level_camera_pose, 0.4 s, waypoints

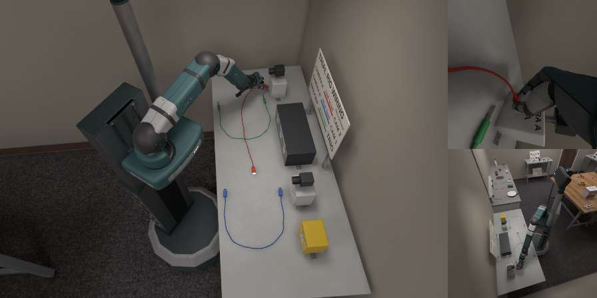R 152 1107 1124, 64 76 9, 0 -11 99, 4, tips 15 32 124, 16 58 126, 7 45 63. Base. Camera 2024, -5 84 54, 100 6 0
R538777531564576509500489599004t500500500i500500500m500500500 B500500500

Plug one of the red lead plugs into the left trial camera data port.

R538777531565576508499490600000t505531487i505469484
